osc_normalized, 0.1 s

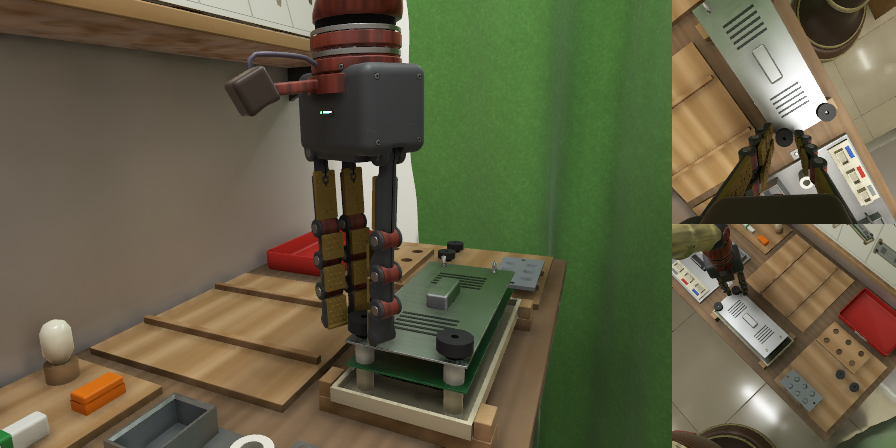R 626 -96 908, -1 0 -100, -38 93 0, 33. Camera 705 248 1056, -16 -96 -22, -98 18 -3

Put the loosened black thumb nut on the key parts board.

[0.000, 0.000, 0.000, 0.000, 0.002, 0.006, 0.67]
